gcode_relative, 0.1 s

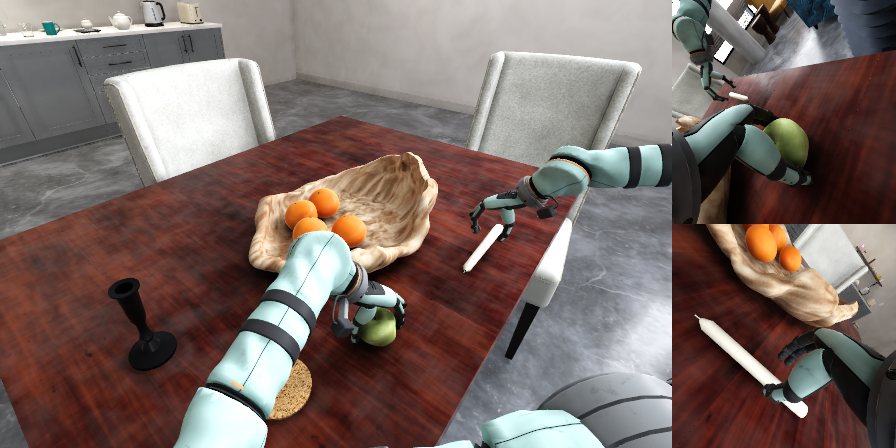R 641 40 42, 0 0 -100, 71 71 0, 40, tips 13 13 104, 18 65 105, 3 66 105. L 415 331 20, 0 0 -100, -34 94 0, 68, tips 13 1 104, 18 -79 105, 4 -81 105. Camera 39 430 496, 82 -7 -56, -8 -100 0

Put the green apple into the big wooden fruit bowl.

T1 G91 G1 X0.0 Y0.0 Z0.0 A0.0 B0.0 C0.0 S39.9
T2 G91 G1 X0.0 Y0.0 Z0.0 A0.0 B0.0 C0.0 S59.8
T2 M100 (thumb) 0.0 -2.3 -0.1
T2 M100 (index) 0.0 1.4 -0.1
T2 M100 (middle) 0.0 1.6 0.0
